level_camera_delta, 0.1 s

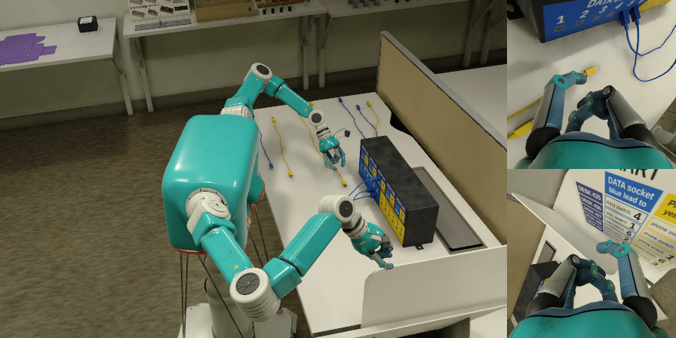R 286 989 958, 64 77 -8, -76 64 10, 0, tips 0 16 97, 19 0 123, 0 -15 75, -18 0 123. L 266 1235 1728, 37 77 -53, 44 -64 -63, 0, tips 0 -16 97, 19 0 123, 0 16 72, -19 0 123. Base. Camera 2014, -4 58 81, 100 7 0

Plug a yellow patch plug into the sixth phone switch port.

R500501500t500508488i500500500m500499504r500500500 L499523506500506499500t500493489i500500500m500501505r500500500 B500500500
